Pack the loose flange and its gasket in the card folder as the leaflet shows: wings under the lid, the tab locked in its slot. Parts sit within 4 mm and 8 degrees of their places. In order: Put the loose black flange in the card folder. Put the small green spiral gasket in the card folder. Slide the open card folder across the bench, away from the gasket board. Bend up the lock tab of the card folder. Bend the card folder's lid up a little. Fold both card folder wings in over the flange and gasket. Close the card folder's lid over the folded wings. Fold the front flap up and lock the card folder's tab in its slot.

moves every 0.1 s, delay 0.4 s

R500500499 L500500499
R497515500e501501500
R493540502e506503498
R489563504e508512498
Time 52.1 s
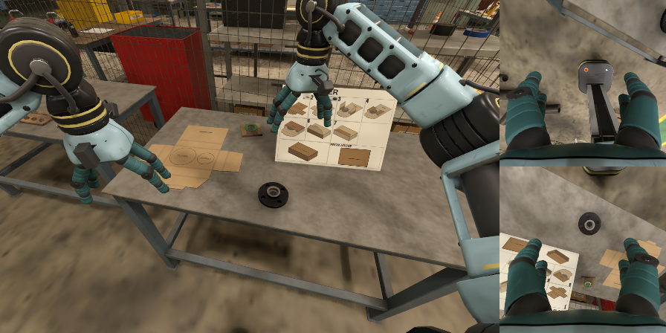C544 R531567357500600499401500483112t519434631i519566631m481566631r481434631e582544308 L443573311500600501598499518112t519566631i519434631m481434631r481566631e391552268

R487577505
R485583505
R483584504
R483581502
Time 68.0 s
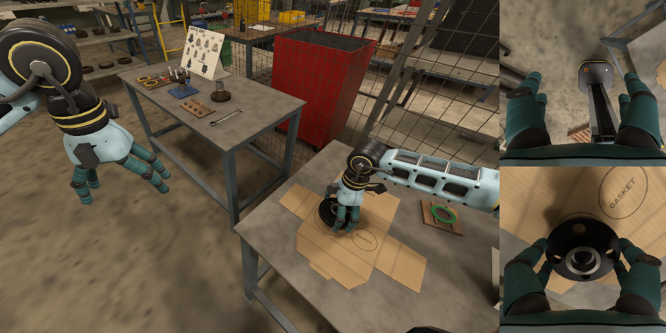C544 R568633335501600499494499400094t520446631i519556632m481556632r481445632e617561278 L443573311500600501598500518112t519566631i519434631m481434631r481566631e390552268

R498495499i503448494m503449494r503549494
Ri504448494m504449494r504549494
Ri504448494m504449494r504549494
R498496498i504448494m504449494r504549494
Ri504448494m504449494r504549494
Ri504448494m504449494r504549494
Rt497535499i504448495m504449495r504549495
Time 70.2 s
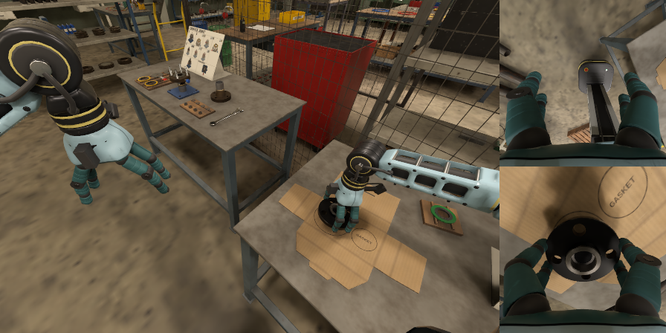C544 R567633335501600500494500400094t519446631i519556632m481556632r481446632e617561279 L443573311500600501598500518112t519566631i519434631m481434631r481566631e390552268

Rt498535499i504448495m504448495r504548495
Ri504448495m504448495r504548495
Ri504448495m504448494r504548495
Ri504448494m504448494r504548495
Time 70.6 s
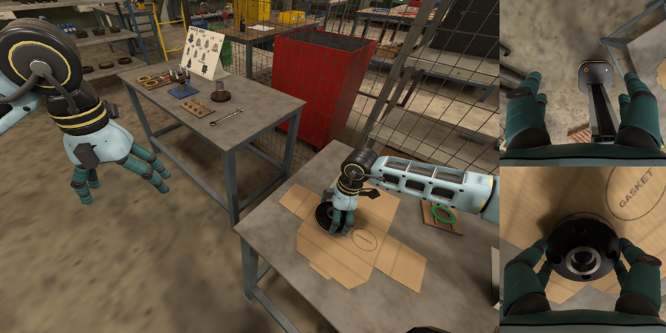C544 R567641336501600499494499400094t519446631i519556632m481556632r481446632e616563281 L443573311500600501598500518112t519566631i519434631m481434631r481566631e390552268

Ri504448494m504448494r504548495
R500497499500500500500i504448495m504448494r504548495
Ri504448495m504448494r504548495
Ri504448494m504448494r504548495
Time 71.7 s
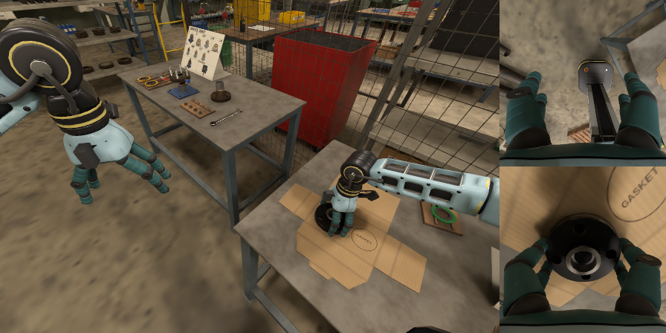C544 R567642336501600499494499400096t520445631i519557632m481557632r481445632e616564281 L443573311500600501598500518112t519566631i519434631m481434631r481566631e391552268

Rt500505501i501492501m501492501r501507501
Rt500498500i500502500m500502500r500498500
Rt500497500i500503500m500503500r500497500
Rt499493500i500506500m500506500r500494500
Rt499490500i500507500m500507500r500491500
Rt499493500r500494500
Rt500498500i500502500m500502500
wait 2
R500494499
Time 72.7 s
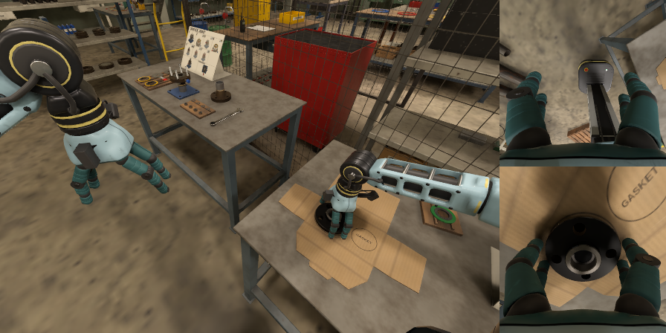C544 R567642336501600499494499400112t519435631i519564631m481564631r481436632e616564281 L443573311500600501598500518112t519566631i519434631m481434631r481566631e391552269

R500480499
R503465499501499500500
R513457499501495500500
R528458499500490500500
R550466500500482500500
R569475501499475500500
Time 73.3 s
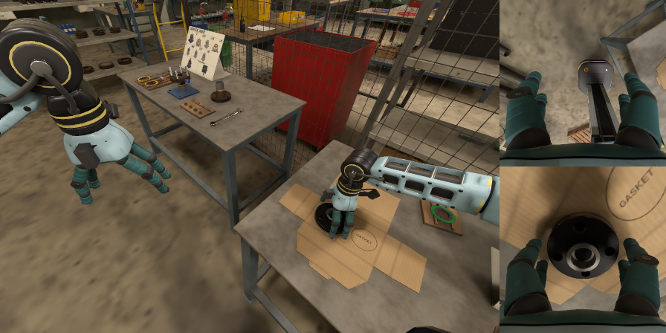C544 R567639336501600499494499400112t519435631i519565631m481565631r481435632e616564281 L443573311500600501598500518112t519566631i519434631m481434631r481566631e391552268

R582482501500471500500
R588486500500469499500
R589487498500468499500
R588487497500467499500
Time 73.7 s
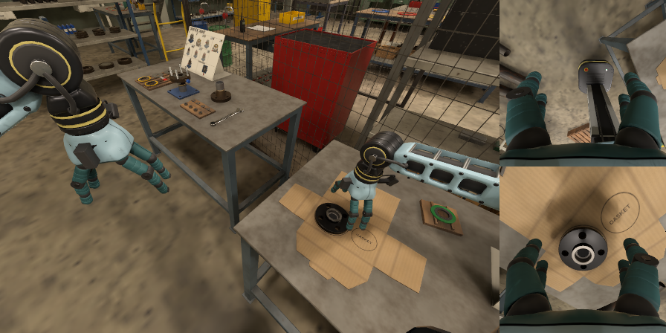C544 R577627336501600500506500400112t519435631i519565631m481565631r481435632e620560275 L443573311500600501598499518112t519566631i519434631m481434631r481566631e391552269

R588486498500467499500
R589486499500467499500
R589487499501468499500
R587489498501468499500
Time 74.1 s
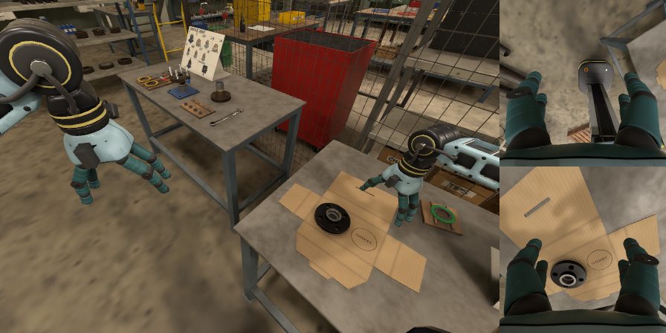C544 R604623337501600500539500408112t519435631i519565631m481565631r481435632e624556265 L443573311500600501598500518112t519566631i519434631m481434631r481566631e390552269

R580492498501469499500
R568499499501472499500
R549514499500481498500
R531523499500489498500
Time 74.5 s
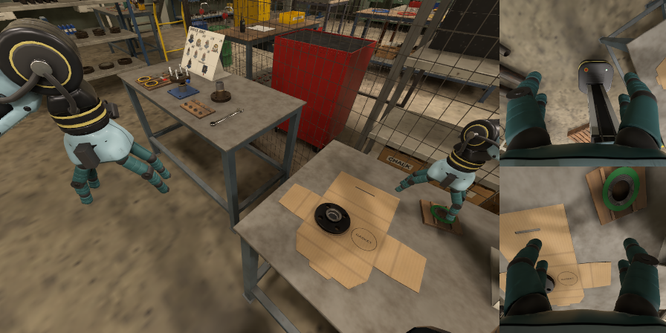C544 R632619336500600500568500427112t519435631i519565631m481565631r481435632e625555261 L443573311500600501598500518112t519566631i519434631m481434631r481566631e390552269

R516521499
hold
hold
hold
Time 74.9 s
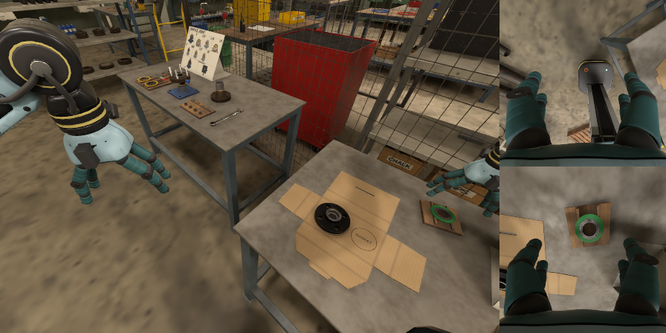C544 R653620336499600501586501448112t519435631i519565631m481565631r481435632e623556266 L443573311500600501598500518112t519566631i519434631m481434631r481566631e390552269

hold
hold
hold
hold
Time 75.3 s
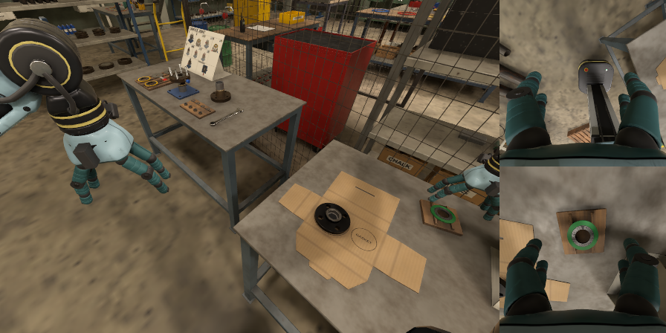C544 R656624336500600501587500451112t519435631i519565631m481565631r481435632e622558268 L443573311500600501598500518112t519566631i519434631m481434631r481566631e390552269

hold
R500513502t500512500i500489500m500489500r500511500
R500527504
R500537504t500511500i500490499m500490499r500510499
R500538503t500504500i500491499m500491499r500509499
R500532501t500505500i500496500m500496500r500503500
R499525500i500496500m500496500r500504500
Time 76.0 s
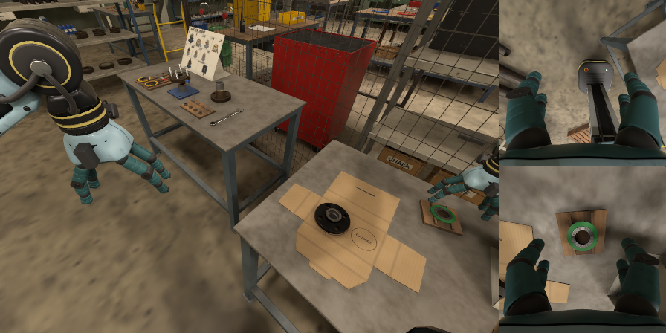C544 R656626337501600501587500450102t519442631i519560632m481560632r481441632e622558269 L443573311500600501598500518112t519566631i519434631m481434631r481566631e390552269

R499515499t500507501i500490501m500490501r500510501
R499507499t500501500i500498500m500498500r500502500
Rt500507500i500489500m500489500r500510500
Rt500498499i500503499m500503499r500497499
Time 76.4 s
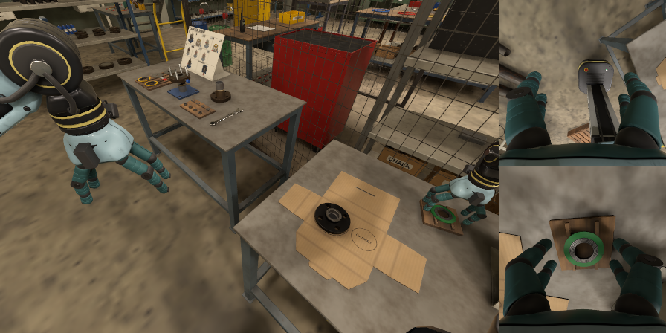C544 R656637338501600500587500450085t519450631i519551631m481550631r481449631e620562273 L443573311500600501598500518112t519566631i519434631m481434631r481566631e390552268

hold
Ri500507499m500507499
Rt500507500i500494500m500494500r500506500
Rt500513500i500487500m500488500r500512500
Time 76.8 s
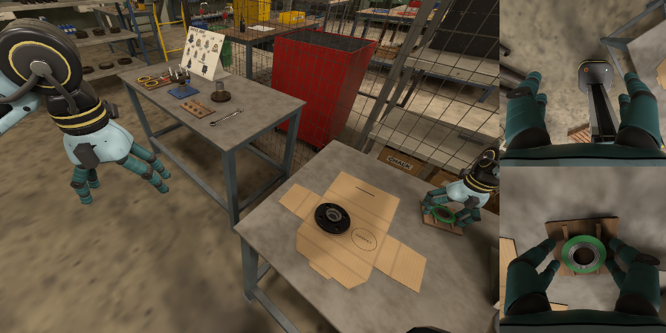C544 R656640338501600501587500450072t519456631i519543632m481543632r481457632e619564275 L443573311500600501598500518112t519566631i519434631m481434631r481566631e390552269

Rt500508500m500487500r500512500
Rt500496500i500488500m500488500r500512500
Rt500504500i500495500m500495500r500504500
Rt500511499i500491499m500490499r500510499
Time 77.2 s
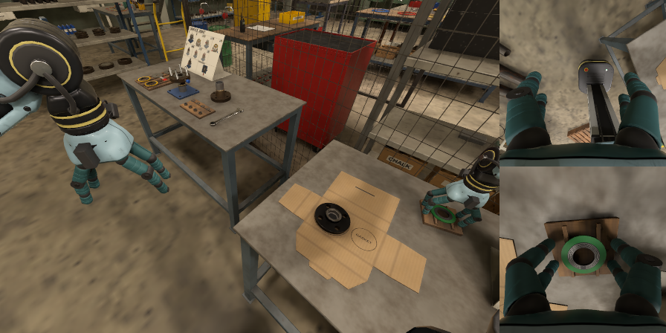C544 R656640338501600501587500450073t519456631i519545631m481545631r481456631e619564275 L443573311500600501598500518112t519566631i519434631m481434631r481566631e390552269

Rt500516498i500485497m500485497r500516497
Ri500485497m500484497r500516497
Ri500484497
R499497499m500484497
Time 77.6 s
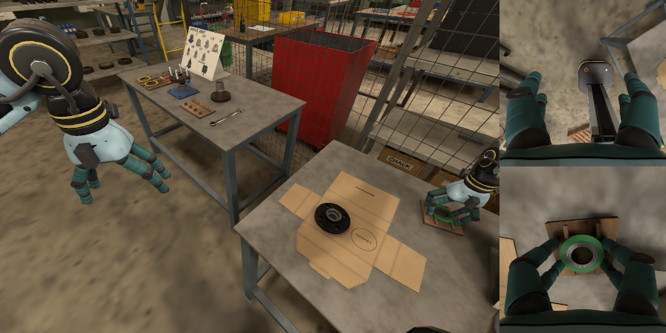C544 R656640338501600501587500450056t519462631i519534631m481535631r481464631e619564275 L443573311500600501598500518112t519566631i519434631m481434631r481566631e390552269

R498485499
R496472498
R487461495501496500500
R473459491500491500500
R451468485500482500500
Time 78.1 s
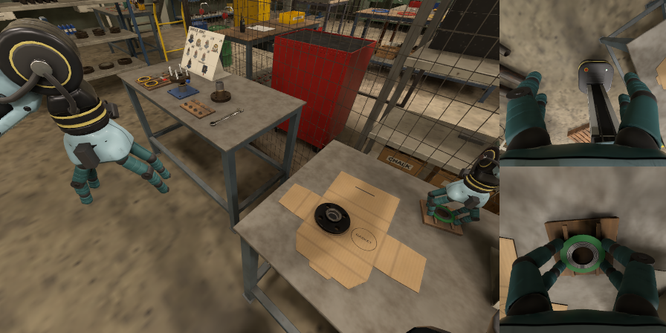C544 R656640338501600501587500451051t519466631i519533631m481534631r481466631e619564275 L443573311500600501598500518112t519566631i519434631m481434631r481566631e390552269

R430479481500474500500
R415489477500468501500
R408493474499466501500
R405494473499465501500
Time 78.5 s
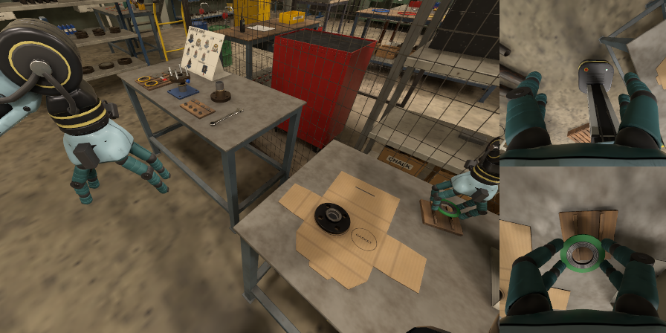C544 R652629337501600501589499455051t519466631i519533631m481534631r481466631e622559269 L443573311500600501598500518112t519566631i519434631m481434631r481566631e390552269

R404494472499464501500
R406496472499464502500
R412499474499465502500
R427509478499472502500
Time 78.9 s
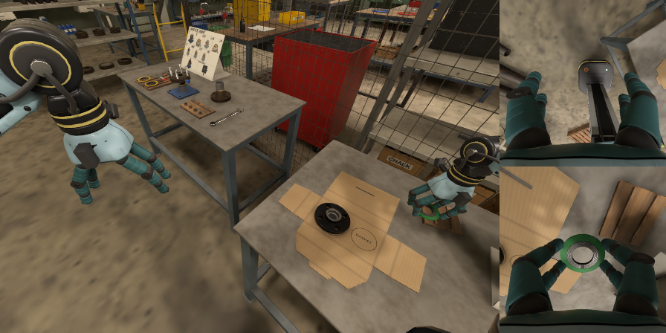C544 R627625331502600502599498486051t519466631i519533631m481534631r481466631e626553257 L443573311500600501598500518112t519566631i519434631m481434631r481566631e390552269

R443518483499480502500
R464518489499488502500
R481512493
hold
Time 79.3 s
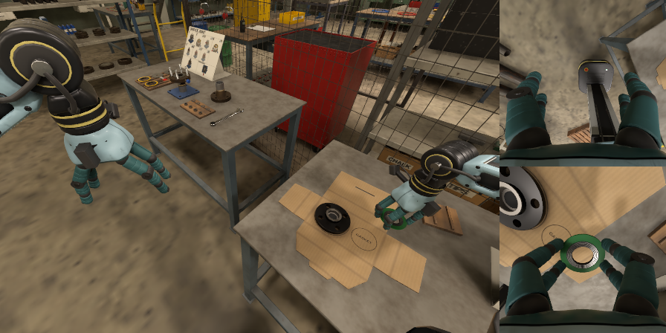C544 R599625323501600502597498524051t519466631i519533631m481534631r481466631e626552254 L443573311500600501598500518112t519566631i519434631m481434631r481566631e391552269

R497501498
hold
hold
hold
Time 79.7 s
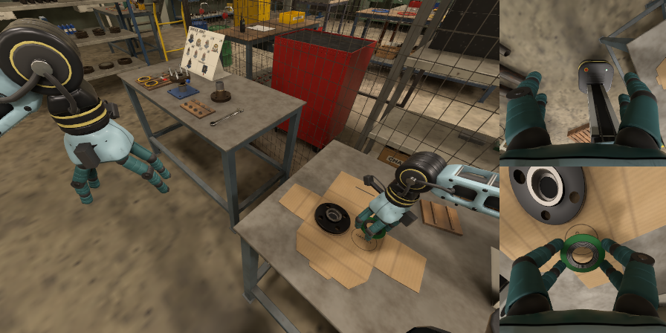C544 R588630320500600501593500537051t519466631i519533631m481534631r481466631e626553257 L443573311500600501598500518112t519566631i519434631m481434631r481566631e391552269

hold
hold
R500500499
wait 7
R500512498500500499500
R500524498
R500532498
R500531498
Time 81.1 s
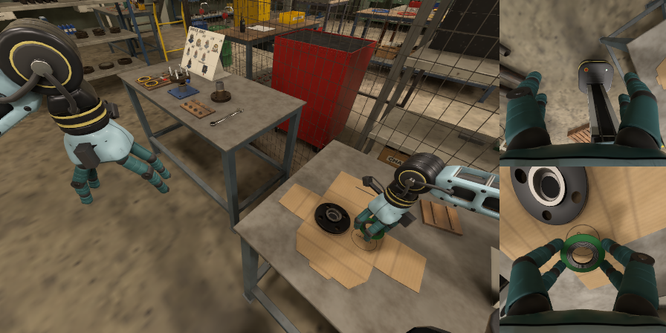C544 R588630320499600501593500537051t519466631i519533631m481534631r481466631e626554257 L443573311500600501598500518112t519566631i519434631m481434631r481566631e391552269

R500526498
R500519498
R500511498
hold
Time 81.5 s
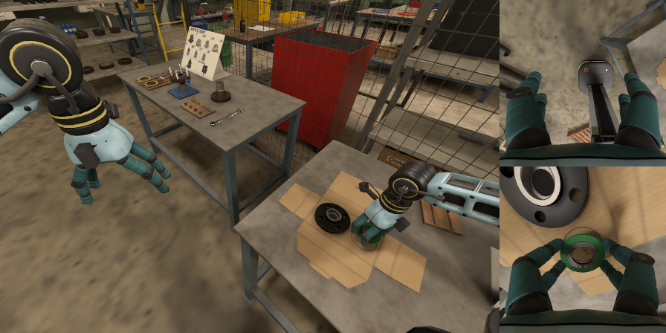C544 R588637320500600501593500537051t519466631i519533631m481534631r481466631e625555259 L443573311500600501598500518112t519566631i519434631m481434631r481566631e391552269

Ri501486497m501485497r501514498
hold
hold
R500500500
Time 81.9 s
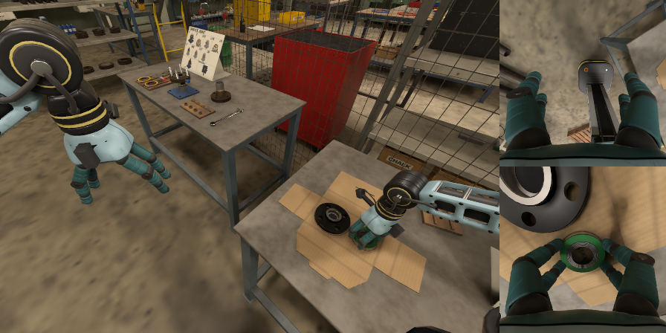C544 R588643320500600501593499537051t519466631i519533631m481534631r481466631e625557261 L443573311500600501598500518112t519566631i519434631m481434631r481566631e391552269

hold
Rt499509499i501485497r501514498
hold
R500499499
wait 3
Rt500509499i501486498m501485498r501513498
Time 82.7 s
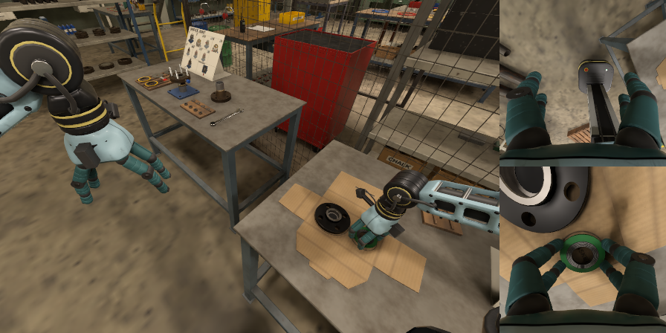C544 R588643320500600501593500537051t519466631i519533631m481534631r481466631e625557261 L443573311500600501598500518112t519566631i519434631m481434631r481566631e391552269

Rt500504499i500493499m500493499r500506499
Rt500499500i500501500m500501500r500499500
Rt500498500i500502500m500502500r500498500
Rt500496500i500504500m500504500r500496500
Rt500492500i500509500m500508500r500492500
Rr500492500
Ri500505500r500495500
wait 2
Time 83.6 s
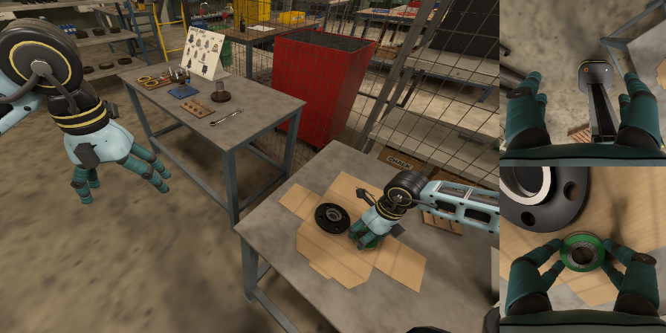C544 R588643320500600501593500537056t519463631i519536631m481536631r481463631e625556261 L443573311500600501598500518112t519566631i519434631m481434631r481566631e391552269

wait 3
R500489498
R500473497
R493461499501500501500
R480458503502501502500
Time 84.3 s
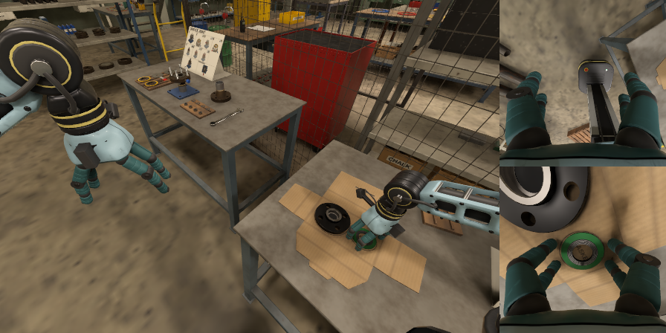C544 R588642320500600501593499537070t519457631i519543631m481543631r481457631e625556261 L443573311500600501598500518112t519566631i519434631m481434631r481566631e391552269

R460466509504501504500
R440478515506502506500
R424489520508502508500
R415494522509503509500
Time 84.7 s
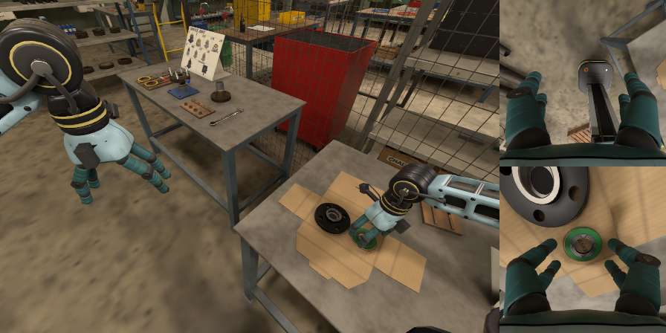C544 R587635320500600502593500537070t519457631i519543631m481543631r481457631e626555259 L443573311500600501598500518112t519566631i519434631m481434631r481566631e391552269

R411496524510503510500
R410496525511503511500
R409496525511503511500e463527553
R408496525511502511500
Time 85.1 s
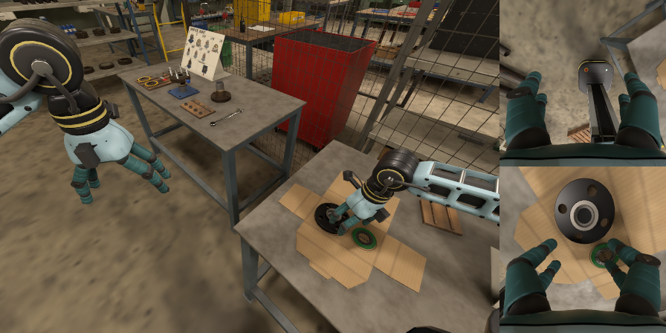C544 R570628325494599508594503535070t519457631i519543631m481543631r481457631e624557264 L443573311500600501598500518112t519566631i519434631m481434631r481566631e391552269

R408497524511502510500
R409497523511502510500
R410497523511503510500
R412497522511503511500
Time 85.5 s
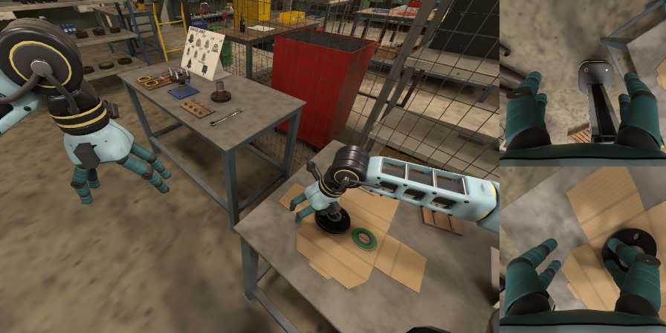C544 R542627333484597519594509533070t519457631i519543631m481543631r481457631e616567280 L443573311500600501598500518112t519566631i519434631m481434631r481566631e391552269

R429497518509502509500
R455498511
hold
hold
